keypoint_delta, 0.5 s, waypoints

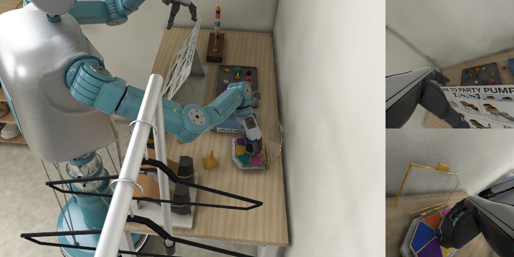R 219 1014 886, 0 100 0, 38 0 -92, 46, tips 15 17 124, 21 77 126, 4 77 125. L -41 719 1277, 0 100 0, -83 0 -56, 96, tips 15 12 123, 21 -106 124, 4 -106 125. Base. Camera 1064, 0 72 70, 100 0 0

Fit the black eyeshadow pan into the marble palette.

R502502502505502483495500511t500512498i500492499m500495499 L500500500
